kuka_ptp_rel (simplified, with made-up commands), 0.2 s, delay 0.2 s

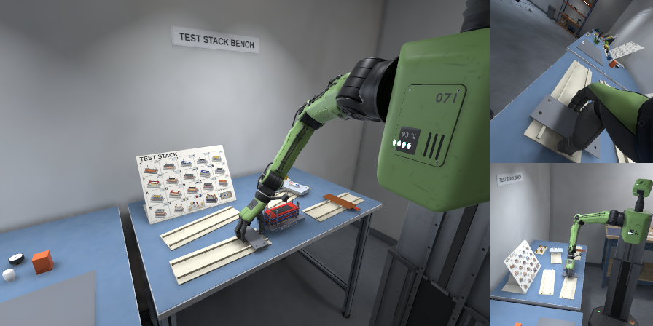R joints -58 68 96 2 59, 225 -446 23, -2 1 -100, 98 21 -2, 66, tips 15 6 125, 24 87 125, 6 87 126, -10 40 66. Torso joints 830. Base. Camera 474 227 559, -29 -90 -32, -95 31 1

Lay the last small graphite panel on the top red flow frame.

GRIP(39.9)
SET_thumb({thumb_x 0.8, thumb_y 7.9, thumb_z -0.9})
SET_index({index_x -0.5, index_y -4.8, index_z -0.9})
SET_middle({middle_x 0.0, middle_y -5.7, middle_z -1.4})
SET_ring({ring_x 0.0, ring_y 0.0, ring_z -3.1})
